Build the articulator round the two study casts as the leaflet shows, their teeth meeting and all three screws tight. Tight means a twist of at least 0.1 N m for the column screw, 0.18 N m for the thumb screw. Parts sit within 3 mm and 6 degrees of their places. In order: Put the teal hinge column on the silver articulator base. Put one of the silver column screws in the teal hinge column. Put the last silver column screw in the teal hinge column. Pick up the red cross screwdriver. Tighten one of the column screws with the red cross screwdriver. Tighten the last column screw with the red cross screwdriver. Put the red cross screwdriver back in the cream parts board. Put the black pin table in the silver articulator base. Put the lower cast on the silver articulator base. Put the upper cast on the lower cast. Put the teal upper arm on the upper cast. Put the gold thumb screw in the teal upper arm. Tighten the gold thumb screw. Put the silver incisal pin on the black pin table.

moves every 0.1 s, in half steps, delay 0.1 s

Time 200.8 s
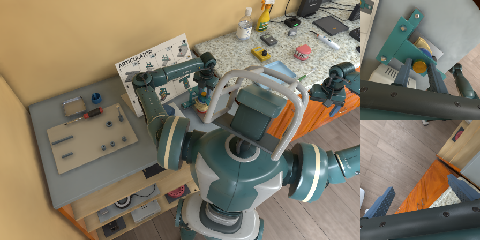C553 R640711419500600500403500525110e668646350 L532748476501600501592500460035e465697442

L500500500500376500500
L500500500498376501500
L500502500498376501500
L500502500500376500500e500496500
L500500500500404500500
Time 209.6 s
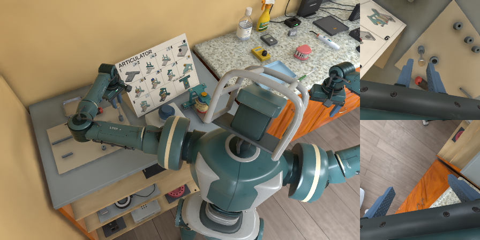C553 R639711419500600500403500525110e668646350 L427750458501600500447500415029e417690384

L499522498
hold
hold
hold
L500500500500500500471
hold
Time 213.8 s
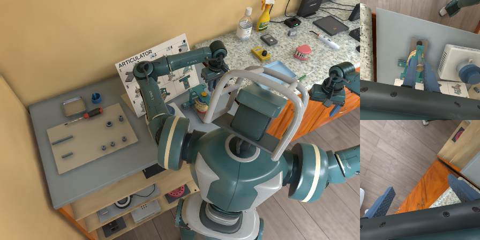C553 R639711419500600500403500525110e668646350 L540724462500600499412500453015e468683443

L500512500
L500512500
L500508500
hold
hold
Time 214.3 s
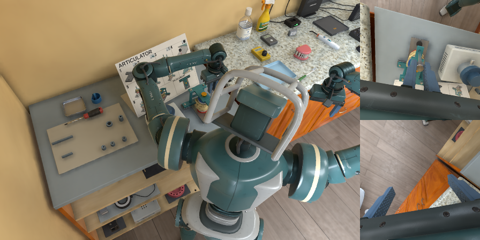C553 R639711419500600500403500525110e668646350 L540726462500600499412500453015e467684443

L500504500
L500520500
L500538500
L501552502
L501562502
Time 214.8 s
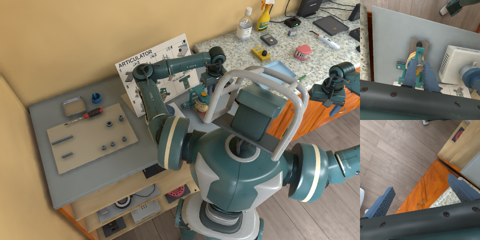C553 R639711419500600500403500525110e668646350 L540733462500600499412500453015e467687443

L501566502
L500564500
L500548500
L500532500
L500516500
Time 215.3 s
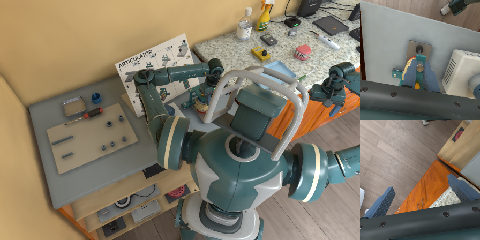C553 R639711419500600500403500525110e668646350 L540747462500600499412500453015e467694443

hold
hold
hold
L500500500
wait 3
L500500500500500500530
hold
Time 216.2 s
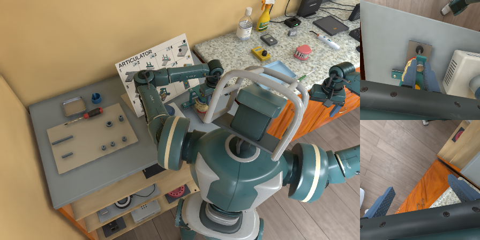C553 R639711419500600500403500525110e668646350 L540747462500600499412500453018e467694443

hold
hold
hold
hold
L500496500
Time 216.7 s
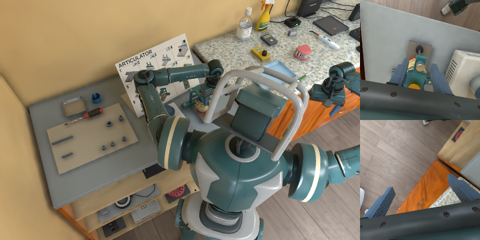C553 R639711419500600500403500525110e668646350 L540747462500600499412500453045e467694443

L499482498
L499462496
L496440495
L488430489
L476428474
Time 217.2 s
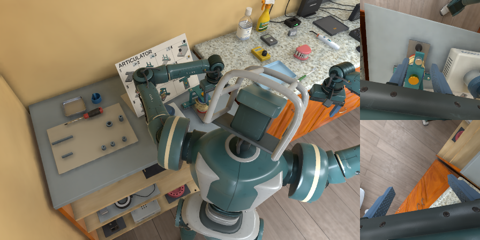C553 R640711419500600500403500525110e668646350 L539736461500600499412500453045e466689443

L464438461
L457448452
L458460454
L469474463
L481484478
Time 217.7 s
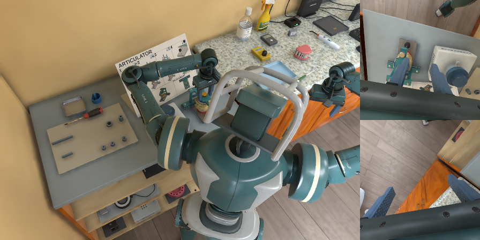C553 R639711419500600500403500525110e668646350 L530724450501600499412500453045e458685439

hold
hold
L500500500
hold
hold
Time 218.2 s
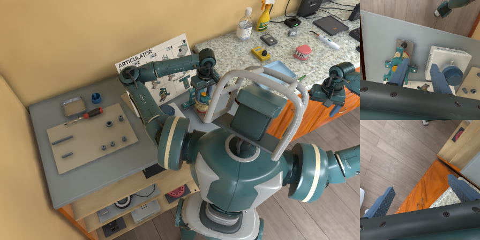C553 R639711419500600500403500525110e668646350 L528723449500600499412500453045e455684438

hold
hold
hold
hold
